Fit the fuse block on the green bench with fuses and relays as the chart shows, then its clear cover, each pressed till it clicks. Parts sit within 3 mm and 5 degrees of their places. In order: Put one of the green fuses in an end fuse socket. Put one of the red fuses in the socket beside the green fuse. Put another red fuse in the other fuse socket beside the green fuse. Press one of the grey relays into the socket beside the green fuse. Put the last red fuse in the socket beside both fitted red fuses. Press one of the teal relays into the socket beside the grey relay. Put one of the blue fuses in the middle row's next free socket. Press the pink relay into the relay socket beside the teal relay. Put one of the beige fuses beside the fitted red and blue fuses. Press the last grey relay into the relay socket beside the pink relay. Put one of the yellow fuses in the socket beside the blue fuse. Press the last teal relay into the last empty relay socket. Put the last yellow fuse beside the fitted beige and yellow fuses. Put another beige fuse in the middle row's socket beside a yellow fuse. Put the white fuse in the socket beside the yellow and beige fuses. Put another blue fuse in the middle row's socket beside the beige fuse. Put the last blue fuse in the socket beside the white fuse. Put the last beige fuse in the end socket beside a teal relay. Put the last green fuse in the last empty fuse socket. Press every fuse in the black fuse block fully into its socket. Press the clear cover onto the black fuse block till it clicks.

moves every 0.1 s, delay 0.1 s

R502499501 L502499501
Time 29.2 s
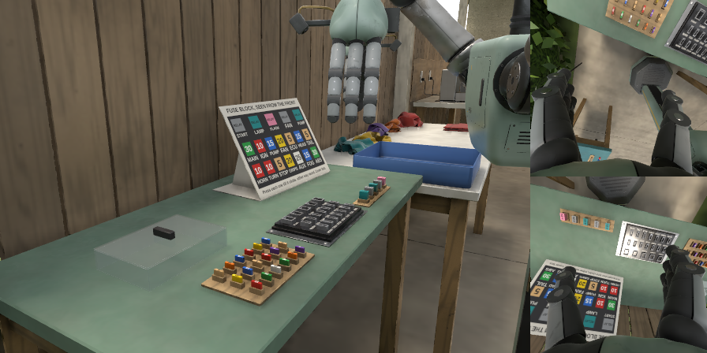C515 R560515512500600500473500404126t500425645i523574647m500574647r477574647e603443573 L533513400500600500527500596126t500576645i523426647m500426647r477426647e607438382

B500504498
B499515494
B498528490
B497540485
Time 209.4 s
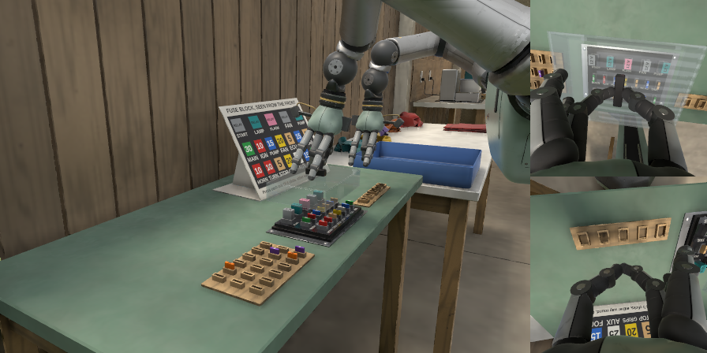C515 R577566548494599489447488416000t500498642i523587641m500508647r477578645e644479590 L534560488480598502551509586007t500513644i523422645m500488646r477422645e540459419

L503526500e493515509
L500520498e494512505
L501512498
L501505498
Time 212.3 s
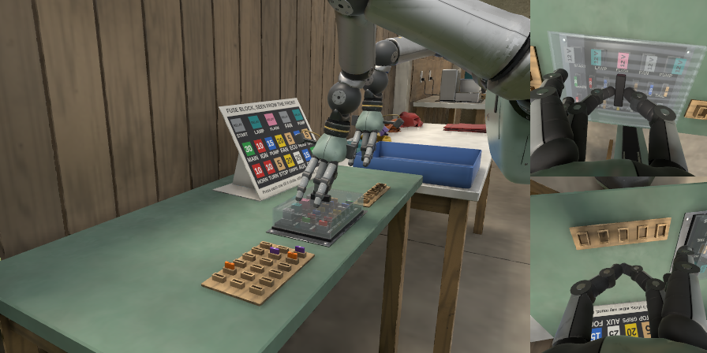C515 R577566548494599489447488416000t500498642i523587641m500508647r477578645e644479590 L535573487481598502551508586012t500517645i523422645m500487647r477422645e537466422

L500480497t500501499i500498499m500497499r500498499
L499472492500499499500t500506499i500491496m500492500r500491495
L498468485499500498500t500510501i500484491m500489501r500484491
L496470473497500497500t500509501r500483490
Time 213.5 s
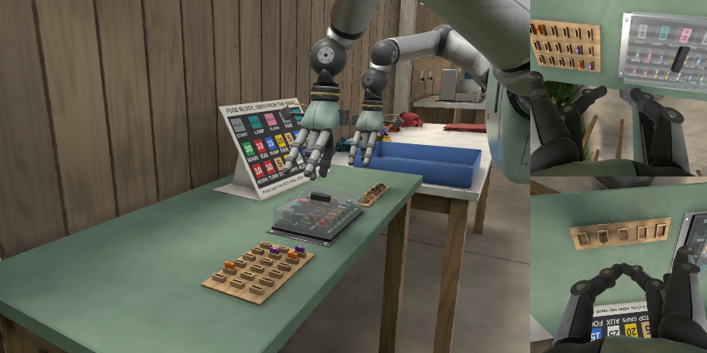C515 R577566548494599489447488416000t500498642i523587641m500508647r477578645e645479590 L528552457493599490552512584034t500527645i523399630m500475647r477397629e541454394

L500499497
L500499499500500500500
Li500499500
hold
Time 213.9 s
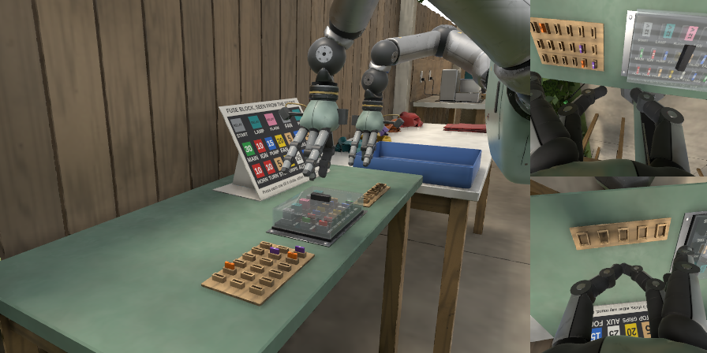C515 R577566548494599489447488416000t500498642i523587641m500508647r477578645e645479590 L528552457493599489552512584034t500527645i523398629m500475647r477397629e542453395

hold
hold
hold
hold
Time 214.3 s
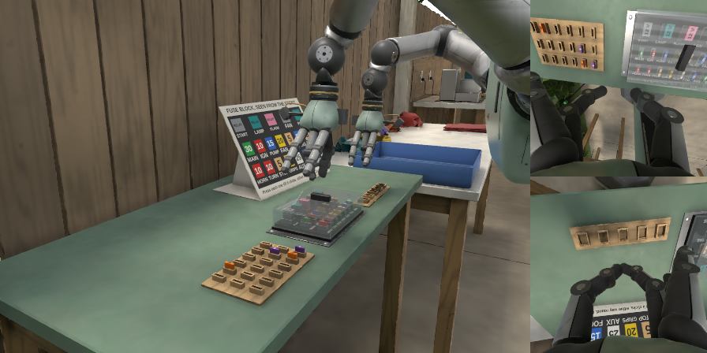C515 R577566548494599489447488416000t500498642i523587641m500508647r477578645e645479590 L528552457493599489552512584034t500527645i523397629m500475647r477397629e542453395

hold
hold
hold
hold
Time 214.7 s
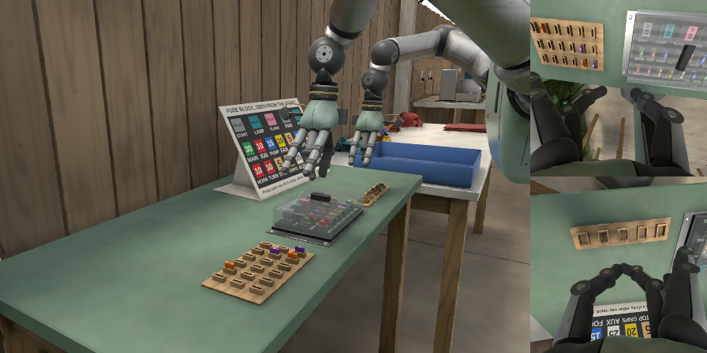C515 R577566548494599489447488416000t500498642i523587641m500508647r477578645e645479590 L528552457493599489552512584034t500527645i523397629m500475647r477397629e542453395

done
